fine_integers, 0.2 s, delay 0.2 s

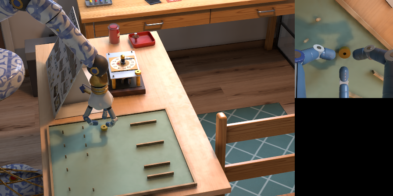R 504 -254 40, 0 0 -100, 99 17 0, 34, tips 0 -25 133, 22 13 133, -22 13 133. Base. Camera 420 -1661 1183, 14 79 -59, 98 -19 -2
50372,-25398,4016,20210,24025,6,3450,0,-2501,13258,2202,1286,13252,-2183,1267,13292,0,0,0

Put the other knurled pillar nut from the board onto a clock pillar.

50479,-25343,1460,20224,24016,3,3468,0,-2514,13261,2274,1212,13176,-2155,1339,13220,9,-21,1
